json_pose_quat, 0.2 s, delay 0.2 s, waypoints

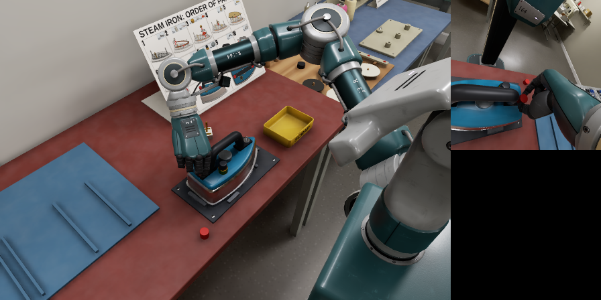R 445 -87 104, 0 0 -100, -79 61 0, 7, tips 15 31 124, 15 61 125, 7 44 70, -10 41 61, -21 40 55. Base. Camera 113 308 707, 38 -57 -72, -83 -56 0
{"arm": {"position": [0.445, -0.087, 0.104], "rotation": [0.001, 0.443, -0.897, 0.001], "gripper": 0.007, "thumb": [0.015, 0.031, 0.124], "index": [0.015, 0.061, 0.125], "middle": [0.007, 0.044, 0.070], "ring": [-0.010, 0.041, 0.061], "little": [-0.021, 0.040, 0.055]}, "base": [0.000, 0.000, 0.000]}

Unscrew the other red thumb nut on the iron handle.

{"arm": {"position": [0.444, -0.088, 0.105], "rotation": [0.001, 0.476, -0.880, 0.000], "gripper": 0.000, "thumb": [0.016, 0.035, 0.123], "index": [0.016, 0.055, 0.124], "middle": [0.007, 0.044, 0.067], "ring": [-0.010, 0.041, 0.059], "little": [-0.021, 0.041, 0.054]}}
